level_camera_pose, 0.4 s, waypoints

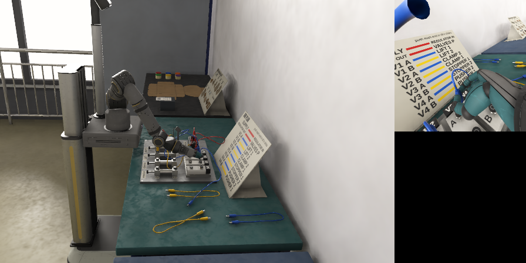R 60 732 1448, 72 48 50, 57 1 -83, 2, tips 15 28 90, 16 47 91, 5 38 52. Base. Camera 832, 2 39 92, 100 -6 0
R515683612572548550557501417002t500500500i500500500m500500500 B500500500

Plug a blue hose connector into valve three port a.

R515685614575543551557500418000t500508496i501492495m500499501
